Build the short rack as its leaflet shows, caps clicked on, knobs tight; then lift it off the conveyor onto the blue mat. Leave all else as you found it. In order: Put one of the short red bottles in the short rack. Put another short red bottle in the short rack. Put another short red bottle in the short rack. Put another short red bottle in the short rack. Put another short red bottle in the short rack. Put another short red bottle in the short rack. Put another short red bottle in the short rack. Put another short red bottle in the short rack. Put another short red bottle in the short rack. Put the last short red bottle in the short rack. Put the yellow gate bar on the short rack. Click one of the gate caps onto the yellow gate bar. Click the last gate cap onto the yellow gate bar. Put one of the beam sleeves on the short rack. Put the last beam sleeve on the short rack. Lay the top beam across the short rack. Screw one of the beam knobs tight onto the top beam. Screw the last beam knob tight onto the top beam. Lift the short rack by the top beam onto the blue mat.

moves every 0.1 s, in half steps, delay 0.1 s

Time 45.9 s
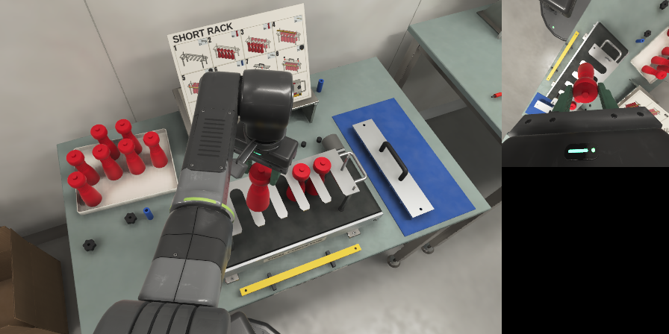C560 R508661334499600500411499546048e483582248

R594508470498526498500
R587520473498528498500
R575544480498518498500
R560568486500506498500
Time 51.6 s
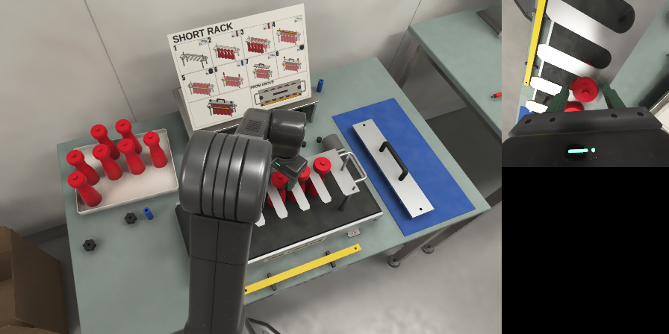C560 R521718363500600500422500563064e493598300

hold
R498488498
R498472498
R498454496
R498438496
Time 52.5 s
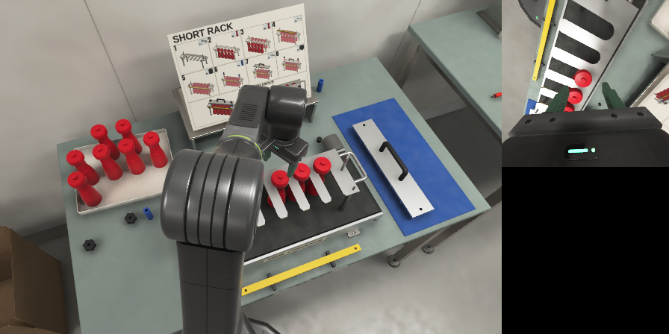C560 R518697363500600500422500563064e490592289

R419466503500482500500
R411486501500474500500
R403496504500474500500
R397500507500478502500
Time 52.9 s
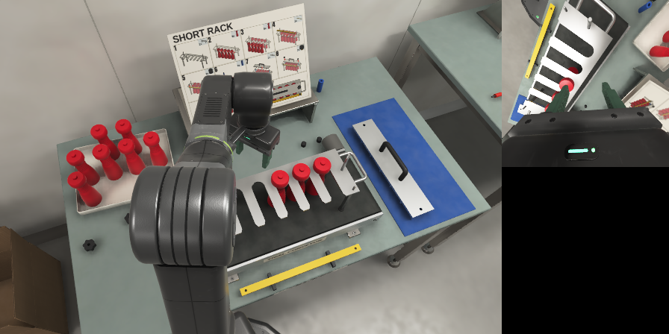C560 R500691364501600500414501550064e483589283

R394504509500480502500
R394506511500478500500
R397506507500478500500
R399504505500480502500
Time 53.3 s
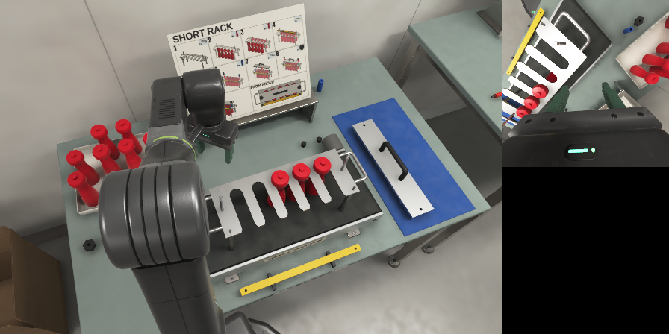C560 R476692366501600500406501535064e476590284

R399502505500480502500
R397502505500478502500
R397504505500478502500
R399506503500478500500
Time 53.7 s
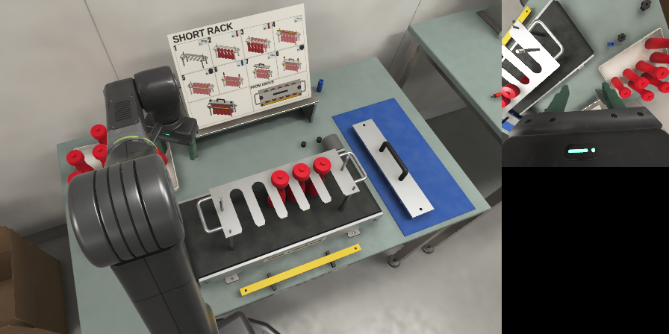C560 R454693367500600500402501520064e468592286

R401506507500478500500
R400506511502480502500
R398504509500480502500
R395500505500478502500
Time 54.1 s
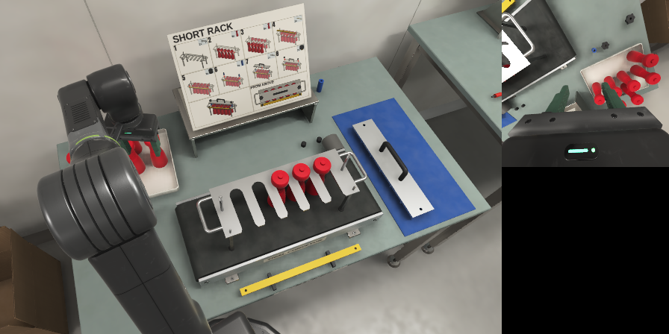C560 R431695369501600500400501504064e458595289

R393500505500478502500
R395504507500478500500
R397508505502478500500
R399510503502478502500
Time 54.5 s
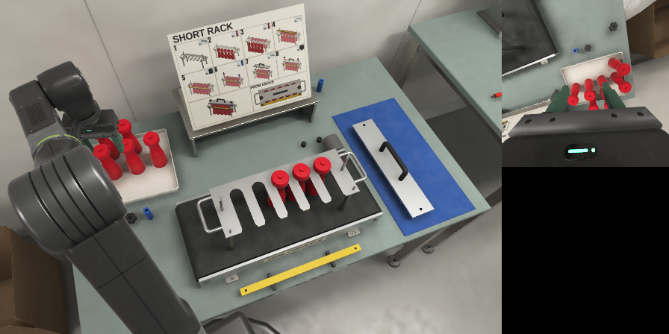C560 R408696371501600500401501487064e446601293

R407514502500472502500
R417522503500470502500
R427536504500478502500
R433548505500490500500
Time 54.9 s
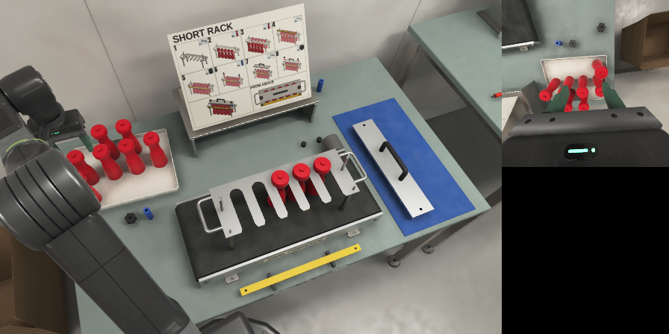C560 R388700371500600500405500467064e435609297

R443568502500496500500
R456584499
R474584499
R488574499
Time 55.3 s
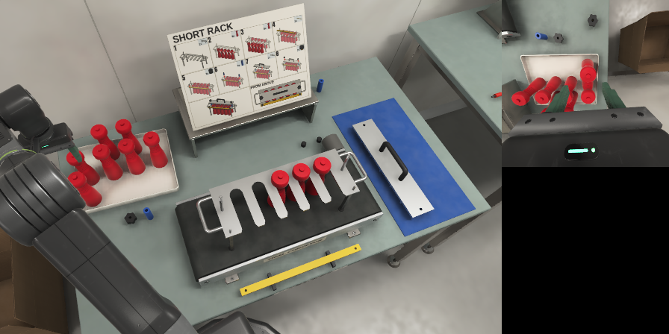C560 R376716372501600499407501464064e425619301

R496562500
R500552502
R502542502
R504534500
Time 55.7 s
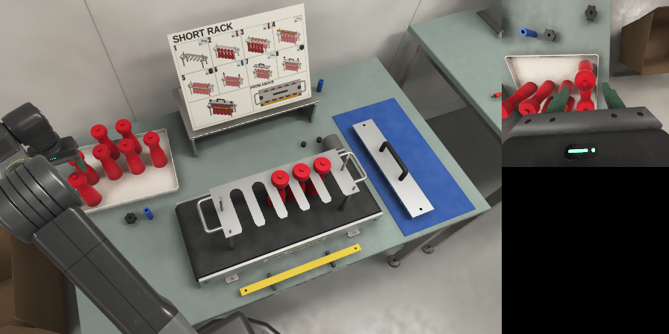C560 R375730372501600499407500465064e420626304

R504532498
R504530498
R504526498
R504518496
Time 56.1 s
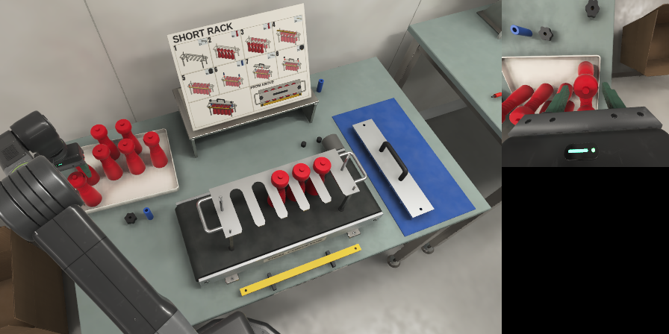C560 R375737372500600500406500465064e419629306

R502508498
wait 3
R502498498
hold
R504498498
R506498499
